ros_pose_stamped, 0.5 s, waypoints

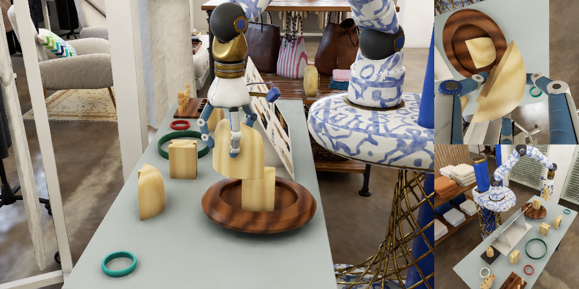R 366 408 240, 0 1 -100, 57 82 0, 63, tips 0 -43 147, 32 19 146, -33 19 146. Base. Camera 154 1281 631, 24 -88 -40, -97 -26 -1
pose: {position: {x: 0.3661, y: 0.4083, z: 0.2396}, orientation: {x: -0.297, y: -0.955, z: -0.003, w: 0.002}}
gripper: {position: 0.0633}
thumb: {thumb_x: 0.0000, thumb_y: -0.0427, thumb_z: 0.1467}
index: {index_x: 0.0323, index_y: 0.0192, index_z: 0.1459}
middle: {middle_x: -0.0334, middle_y: 0.0194, middle_z: 0.1459}
base: {forward: 0.0000, left: 0.0000, turn_left: 0.000}

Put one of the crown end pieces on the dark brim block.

pose: {position: {x: 0.4175, y: 0.3087, z: 0.2069}, orientation: {x: -0.638, y: -0.770, z: 0.001, w: 0.000}}
gripper: {position: 0.0484}
thumb: {thumb_x: 0.0000, thumb_y: -0.0236, thumb_z: 0.1420}
index: {index_x: 0.0215, index_y: 0.0056, index_z: 0.1410}
middle: {middle_x: -0.0234, middle_y: 0.0053, middle_z: 0.1419}
base: {forward: 0.0004, left: -0.0003, turn_left: 0.000}
